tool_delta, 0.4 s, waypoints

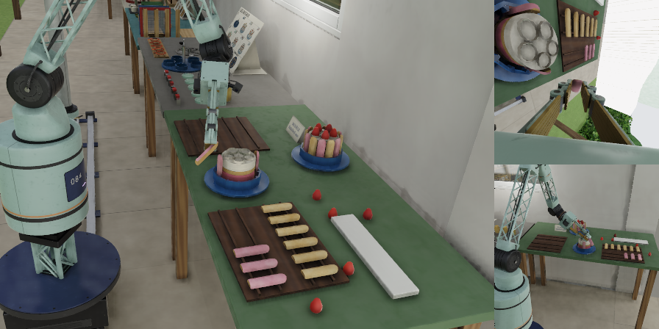R -63 580 1210, 2 53 -85, 4 -85 -53, 25. Base. Camera 743, 3 47 88, 100 -7 0

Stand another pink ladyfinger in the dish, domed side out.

R483464433525529538497
